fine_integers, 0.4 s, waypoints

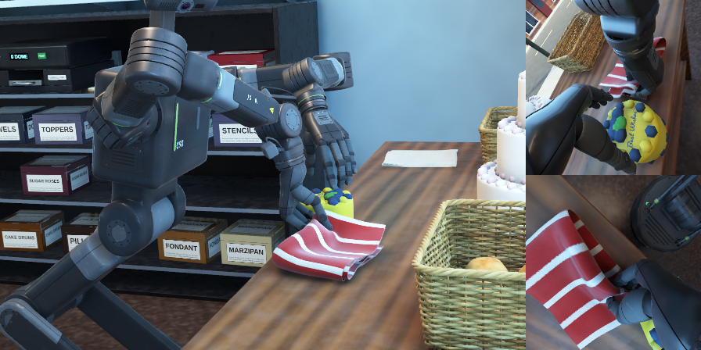R 486 -214 847, 79 5 -62, -62 -3 -79, 0, tips 15 45 121, 23 57 126, 4 58 125, -14 57 123, -31 60 112. L 446 -85 915, 0 0 -100, -67 74 0, 96, tips 15 13 123, 21 -106 124, 4 -107 126, -12 -107 122, -28 -104 102. Camera 900 -1663 1315, -34 91 -23, 94 33 -6
48647,-21392,84703,-17182,16229,-7870,0,1481,4534,12114,2275,5746,12642,362,5793,12474,-1362,5687,12318,-3056,5964,11174,44605,-8464,91484,-11233,29314,54,9600,1514,1260,12289,2121,-10581,12418,388,-10669,12563,-1242,-10689,12182,-2824,-10440,10221

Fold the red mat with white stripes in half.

48560,-21409,85092,-17186,16224,-7866,6161,1508,872,12378,2075,8548,12496,383,8505,12496,-1239,8477,12126,-2734,8737,10873,44592,-8478,91491,-11229,29314,52,9600,1532,1390,12215,2118,-10623,12380,391,-10683,12561,-1239,-10703,12178,-2805,-10427,10220
